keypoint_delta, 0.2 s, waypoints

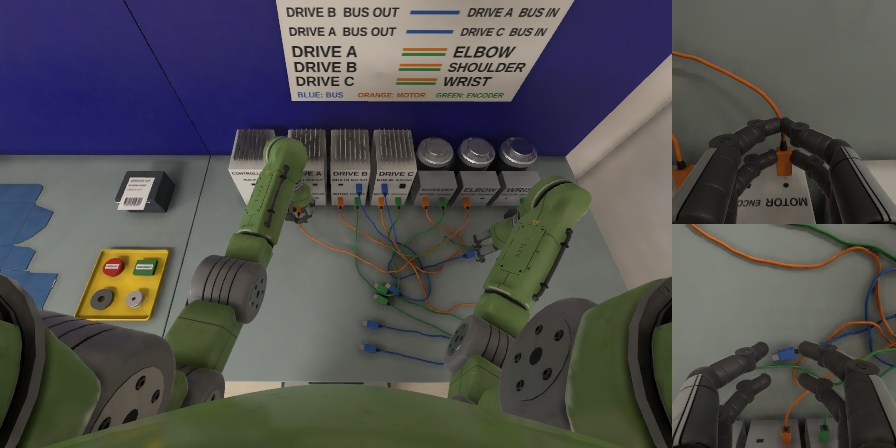R 396 700 290, -1 100 2, -100 -1 1, 29, tips 19 -22 147, 18 22 147, -18 22 147, -18 -22 146. L -112 745 427, 0 100 -1, -100 0 6, 0, tips 19 1 146, 18 -8 147, -18 -13 145, -18 13 145. Base. Head 0 62. Camera 1645, 0 88 47, 100 0 0

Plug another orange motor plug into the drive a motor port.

R500500500i500500500m500500500r500500500 L500500500500500501500500501t500470477i500544464m500541471r500459471 B500500500
